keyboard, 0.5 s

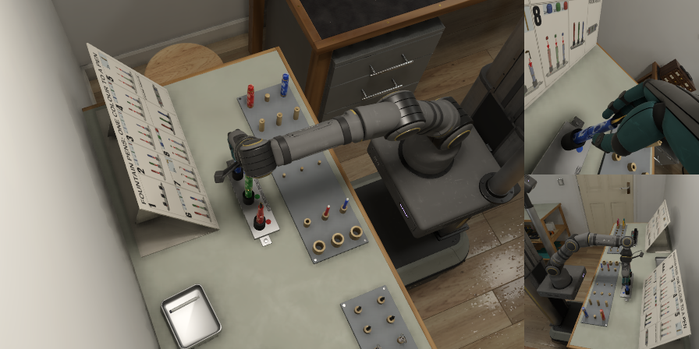R -20 1183 607, -1 100 0, -27 -1 96, 21, tips 13 22 104, 17 56 105, 3 56 105. Base. Camera 2148, 3 90 43, 100 -3 0

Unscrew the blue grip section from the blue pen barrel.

> x10 thumb 0 5 0 index 0 -6 0 middle 0 -5 0
